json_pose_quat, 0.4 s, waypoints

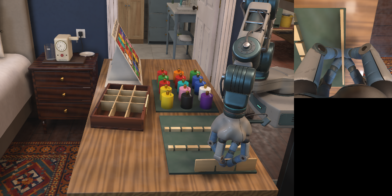R 403 414 47, 0 0 -100, 71 71 0, 8, tips 0 -14 154, 13 0 154, 0 13 154, -13 0 154. Base. Camera 684 1111 585, -5 -90 -43, -100 4 2
{"arm": {"position": [0.403, 0.414, 0.047], "rotation": [0.001, -0.383, -0.924, -0.001], "gripper": 0.008, "thumb": [0.000, -0.014, 0.154], "index": [0.013, 0.000, 0.154], "middle": [0.000, 0.013, 0.154], "ring": [-0.013, 0.000, 0.154]}, "base": [0.000, 0.000, 0.000]}

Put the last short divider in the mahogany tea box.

{"arm": {"position": [0.403, 0.414, 0.061], "rotation": [0.000, -0.383, -0.924, 0.002], "gripper": 0.000, "thumb": [0.000, -0.005, 0.150], "index": [-0.002, 0.000, 0.146], "middle": [0.000, -0.002, 0.145], "ring": [0.003, 0.000, 0.145]}, "base": [0.000, 0.000, 0.001]}
